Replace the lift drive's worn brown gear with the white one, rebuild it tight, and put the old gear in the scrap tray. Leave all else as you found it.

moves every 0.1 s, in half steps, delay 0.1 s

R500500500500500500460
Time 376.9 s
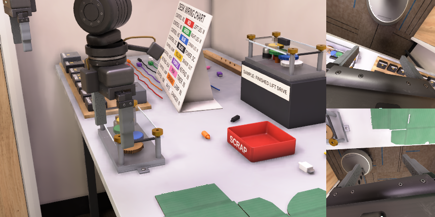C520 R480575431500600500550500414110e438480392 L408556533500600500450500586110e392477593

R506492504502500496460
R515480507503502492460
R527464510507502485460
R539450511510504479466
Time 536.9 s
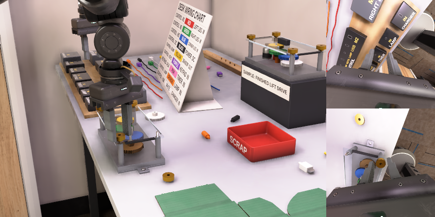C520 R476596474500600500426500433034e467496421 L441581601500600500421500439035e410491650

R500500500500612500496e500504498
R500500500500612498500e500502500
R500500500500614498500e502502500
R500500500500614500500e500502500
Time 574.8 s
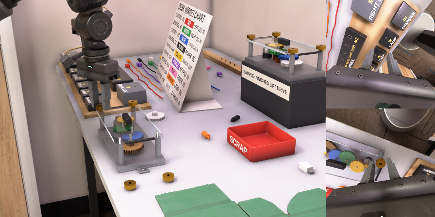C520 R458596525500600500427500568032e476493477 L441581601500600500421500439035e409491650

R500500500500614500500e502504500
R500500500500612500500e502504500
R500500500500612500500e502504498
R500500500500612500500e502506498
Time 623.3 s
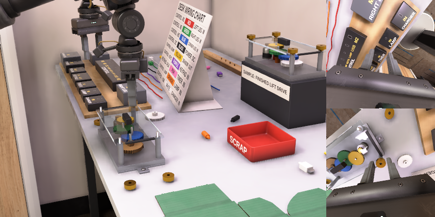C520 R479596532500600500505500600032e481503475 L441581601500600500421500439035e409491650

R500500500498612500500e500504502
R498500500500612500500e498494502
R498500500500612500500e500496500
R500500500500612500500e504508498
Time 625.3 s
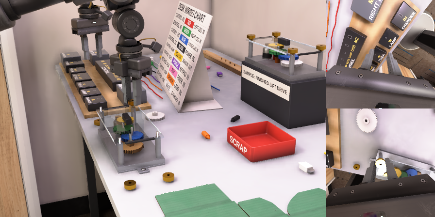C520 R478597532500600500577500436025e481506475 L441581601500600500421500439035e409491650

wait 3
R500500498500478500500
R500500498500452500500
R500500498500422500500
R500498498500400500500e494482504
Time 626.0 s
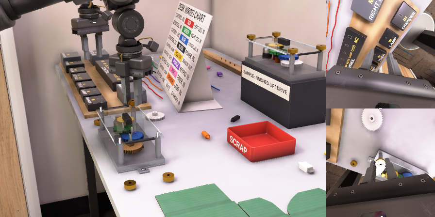C520 R478597532500600500592500462025e481505475 L441581601500600500421500439035e409491650

R500498498500388500500e492478505
R500498498500386500500e492480507
R500498498500386500500e492482507
R500498500500386500500e492482507
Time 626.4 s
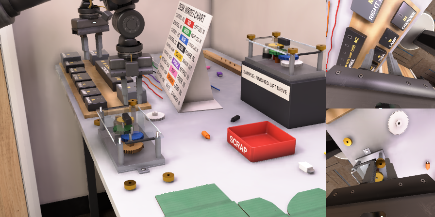C520 R478597532500600500595500530025e480502476 L441581601500600500421500439035e409491650

R500498500500386500500e493482509
R500498500500386500500e493482509
R500498500500386498500e492482507
R498498500500388498500e492482507
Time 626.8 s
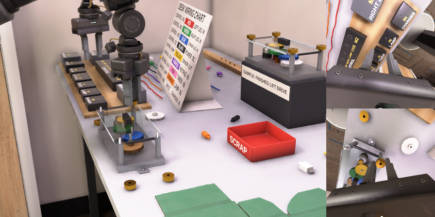C520 R479597532500600500535500594025e478498477 L441581601500600500421500439035e409491650

R498498498500386500500e492482507
R498500498500388500500e492482507
R500500498500388500500e490482507
R500500498500388500500e490482507
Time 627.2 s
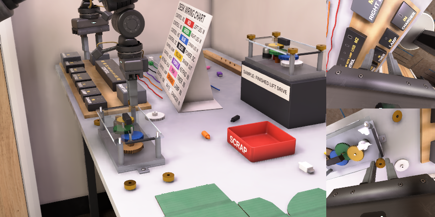C520 R479597532501600500466500594025e477495479 L441581601500600500421500439035e410491650

R500498498500388500500
R500498498500386500500
R500498498500386500500e496494504
R500498498498386500500e500500502
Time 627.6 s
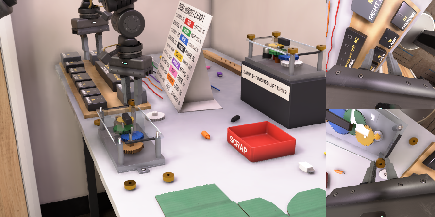C520 R479597532500600501405500531025e475491480 L441581601500600500421500439035e409491650

R500498498500388500500e498496502
R500500498500388500500e500500500
R500500498500386500500e502502498
R500500500500388500500
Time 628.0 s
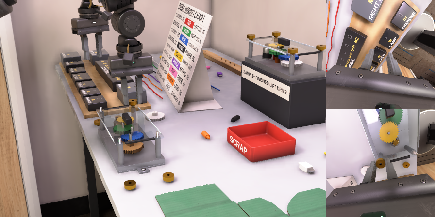C520 R478596532500600500412500453025e475492480 L441581601500600500421500439035e410491650

R500500500500386500500
R500500500500390500500e500502498
R500498500500410500500e502506496
R500498500500434500500
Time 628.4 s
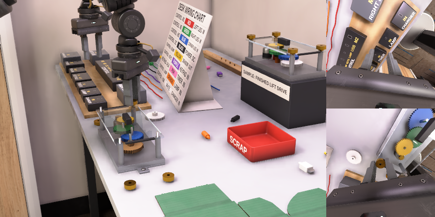C520 R478596532500600500461500408025e475491480 L441581601500600500421500439035e410491650

R500498500500464500500
hold
hold
hold
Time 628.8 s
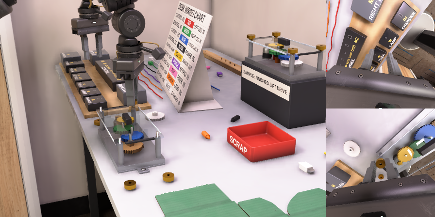C520 R478596532500600500483500401025e475491480 L441581601500600500421500439035e409491650

R500498500500500500514
R500498500500500500507
hold
hold
R500500498500512500500
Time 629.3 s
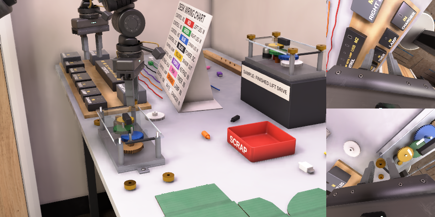C520 R479596532500600500483500401032e475491480 L441581601500600500421500439035e409491650

R500500498500534500500
R500500498500562500500
R500500498500588500500
R500500500500606500500
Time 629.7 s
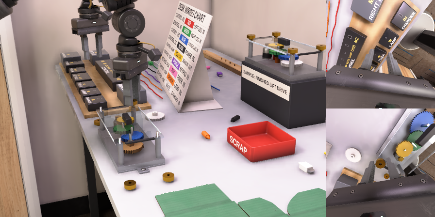C520 R479596532500600500454500411032e476492479 L441581601500600500421500439035e409491650

R498500500500612500500e508514497
R498500502500612500500e506512498
R498500500500612500500
R500502500500614500500
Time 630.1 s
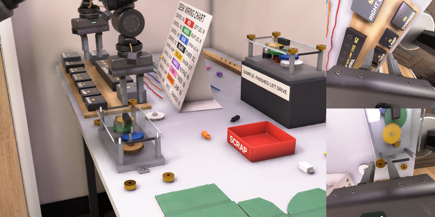C520 R478596532500600500402500481032e478496478 L441581601500600500421500439035e409491650

R502500500500614500500
R500500500500614500500
R498500500500612500500e506512498
R498500498500612500500e504510498
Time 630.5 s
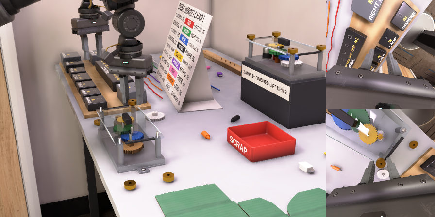C520 R479596532500600501413500550032e479500476 L441581601500600500421500439035e409491650

R500500498500612500500
R502500500500612500500
R502500500500612500500
R500500500500612500500
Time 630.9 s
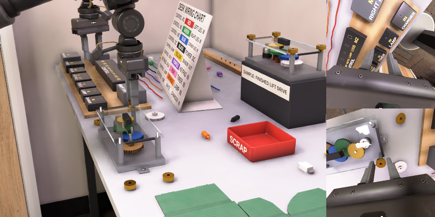C520 R479596532500600500475500597032e480502475 L441581601500600500421500439035e409491650

R498500500500612500500e502510500
R498500500500614500500e496490504
R498500500500612500500e496490504
R500498500500612502500e502504500
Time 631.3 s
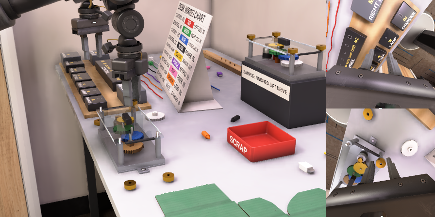C520 R479596532501600500553500585032e481504475 L441581601500600500421500439035e409491650

R500500500500614502500e502506500
R500500500500612500500e498494504
R500502500500612500500e498498502
R500500500500612500500e502508498
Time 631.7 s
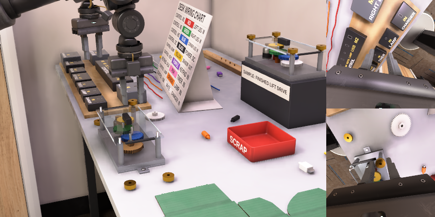C520 R479596532500600500598500521032e481504475 L441581601500600500421500439035e410491650

R500500500500612500500e500498500
R500498500500602500500e498490502
R498500498500580500500e498496500
R498500498500552500500
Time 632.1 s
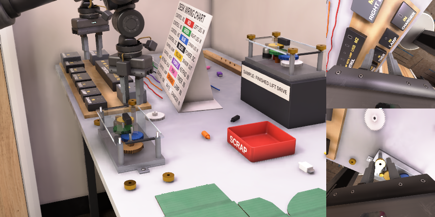C520 R479596532500600500586500449032e481503475 L441581601500600500421500439035e410491650

R500500500500522500500
hold
hold
R500500500500500500496
hold
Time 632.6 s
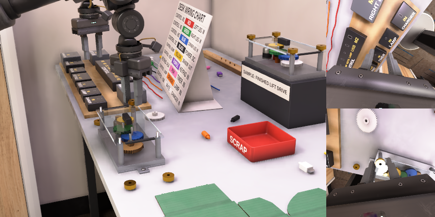C520 R478597532500600500577500436032e481504475 L441581601500600500421500439035e409491650

hold
R500500500500500500496
hold
R500500498500500500496
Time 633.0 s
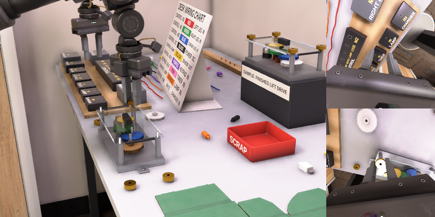C520 R478597532500600500577500436024e481504475 L441581601500600500421500439035e409491650

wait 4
R500498500500478500500
R500498500500452500500
R500498500500422500500
R500498500500400500500e494480506
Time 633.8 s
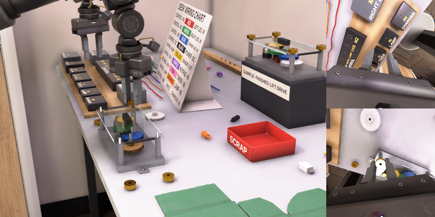C520 R478597532500600500586500449024e481504475 L441581601500600500421500439035e409491650

R500498500500390500500e492478507
R500498500500388500500e492480507
R500498500500386500500e492482507
R500498500500388500500e492482507
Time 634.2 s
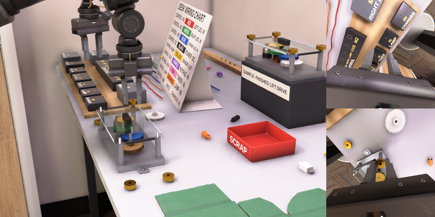C520 R478596532500600500598500521024e479500476 L441581601500600500421500439035e410491650

R500498500500388500500e492482507
R500498500500388500500e493482509
R500498500500386498500e491482509
R500498500500386498500e491482509
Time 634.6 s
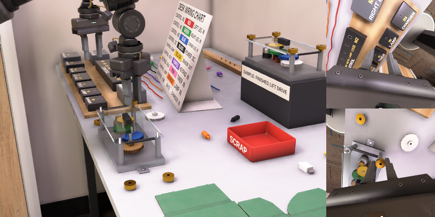C520 R479596532500600500553500585024e478497478 L441581601500600500421500439035e410491650

R500498500500388500500e490482507
R500498500500388500500e490482507
R500498500500388500500e491482509
R500498498500388500500e491482509
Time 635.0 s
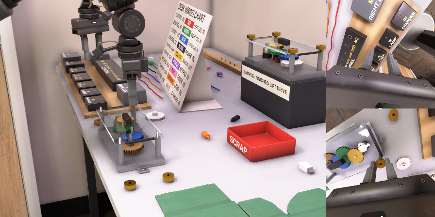C520 R479596532500600500475500597024e476493479 L441581601500600500421500439035e409491650

R500498498500386500500e498494502
R500498498500388500500e502502496
R500498498500386500500
R500498498500388500500
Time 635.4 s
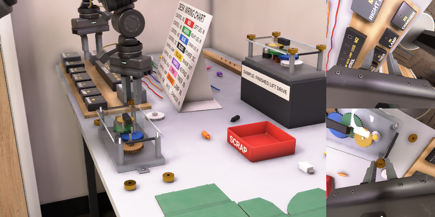C520 R479596532500600500413500549024e475492480 L441581601500600500421500439035e409491650

R500498500500388500500e502500498
R500498500500388500506
R500498500500386500500
R500498500500386500500e500502498
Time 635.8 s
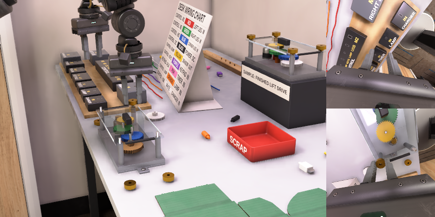C520 R479596532500600500407500462024e475490481 L441581601500600500421500439035e410491650

R500498500500388500500
R500498500500390500500
R500498500500408500500
R500498500500434500500
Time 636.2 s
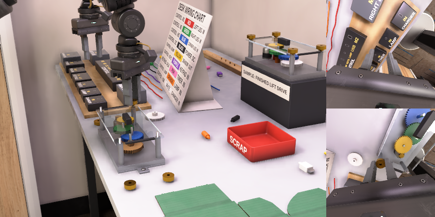C520 R478596532500600500454500411024e475490481 L441581601500600500421500439035e409491650

R500498500500464500500
hold
hold
hold
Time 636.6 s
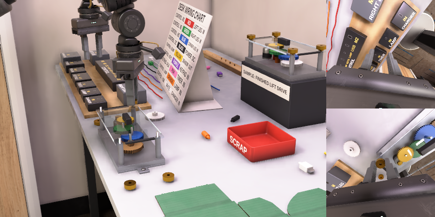C520 R478596532500600500483500401024e474489481 L441581601500600500421500439035e409491650

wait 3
R500496500
hold
hold
R500496500500500500515
R500496500500500500508
hold
hold
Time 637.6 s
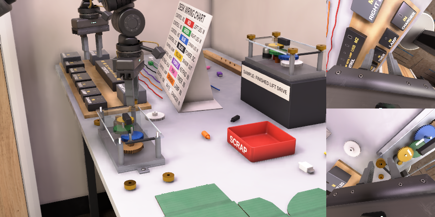C520 R479596532500600500483500401032e474489481 L441581601500600500421500439035e409491650

R498502498500512500500
R500502498500534500500
R500500500500562500500
R500500500500588500500
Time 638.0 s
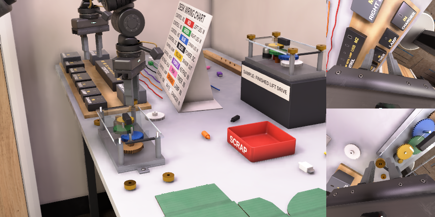C520 R479596532500600500467500405032e474490481 L441581601500600500421500439035e409491650

R500500500500606500500e508514493
R500500498500612500500e508512493
R500500500500612500500e507514491
R500500500500612500500e509518491
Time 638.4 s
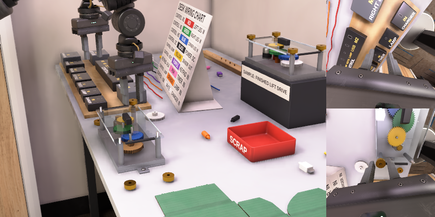C520 R479596532500600500412500452032e476492479 L441581601500600500421500439035e409491650

R500500500500614500500e509518491
R498500498500612500500e507516491
R498500498500614500500e508516493
R500500500500612500500
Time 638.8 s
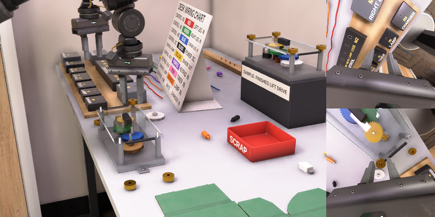C520 R478596532500600500405500530032e478496478 L441581601500600500421500439035e409491650

R500500502500614500500
R500502500500612500500
R500500500500612500500
R500500500500612500500e504512498
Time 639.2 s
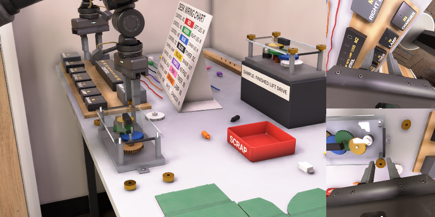C520 R479596532500600500456500590032e480500476 L441581601500600500421500439035e410491650

R500500500498612500500e502510500
R498500500498614500500e504512500
R498500500500612500500e506516496
R500500500500612500500e506512496
